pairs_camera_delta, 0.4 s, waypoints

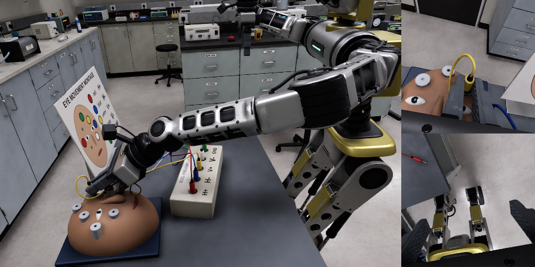R 158 -301 978, 5 88 47, 6 -48 88, 110. L -235 117 611, -80 55 23, -7 -47 88, 11. Base. Camera 487, -5 -88 -48

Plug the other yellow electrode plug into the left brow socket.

R: position x=-1 y=+1 z=+0 rotation rx=+0.0 ry=+0.0 rz=-0.1 | L: position x=+3 y=+17 z=+10 rotation rx=+0.2 ry=+0.7 rz=-0.9 grip=-11 | base forward=+0 left=+0 turn_left=+0.0
